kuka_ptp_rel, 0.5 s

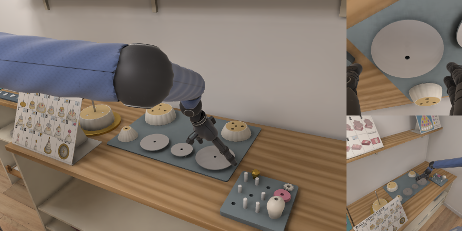R joints 72 73 -99 93 -43 -23 41, 764 -676 60, 40 -16 -90, 45 89 5, 152, tips 0 -95 175, 15 93 176, -15 94 176. Torso joints 907. Base. Camera -149 -1113 788, 72 49 -49, 52 -85 -10

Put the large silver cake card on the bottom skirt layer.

PTP_REL {A1 1.70, A2 -0.23, A3 -2.14, A4 -0.04, A5 0.36, A6 0.28, A7 0.48}
